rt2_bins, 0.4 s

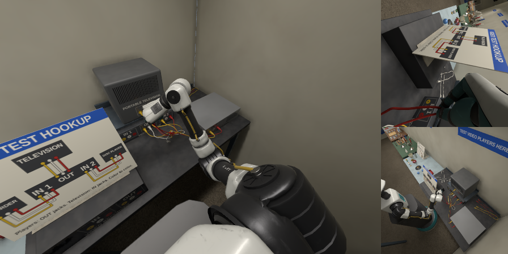R 511 -181 248, 55 3 -84, -6 100 0, 0, tips 15 43 125, 17 52 126, 7 45 63, -10 43 56, -22 42 51. Base. Head -38 45. Camera 68 -54 668, 53 -43 -73, -62 -79 1

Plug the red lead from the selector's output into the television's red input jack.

0 121 129 126 128 128 128 255 128 128 128 128 128 128 128 128 128 128 128 128 128 128 128 128 128 128 128 128
